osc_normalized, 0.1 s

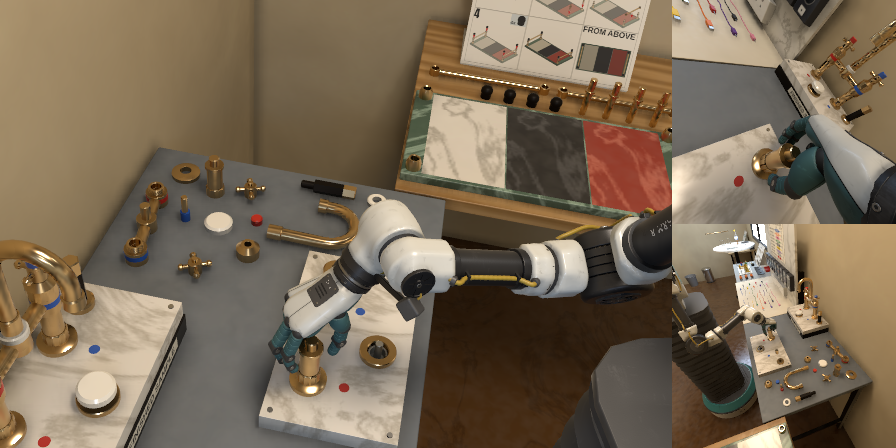R 414 -314 96, -1 -1 -100, 95 32 -1, 48, tips 15 15 124, 24 79 125, 7 78 125, -10 40 66, -22 40 59. Base. Camera 504 299 938, -12 -72 -69, -99 9 8

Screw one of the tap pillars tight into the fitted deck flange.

[0.001, 0.001, -0.003, -0.001, -0.001, 0.295, 0.00, 0.000, 0.000, 0.000, 0.000, 0.000, 0.000, 0.000, 0.000, 0.000, 0.000, 0.000, 0.000, 0.000, 0.000, 0.000, 0.000, 0.000, 0.000]
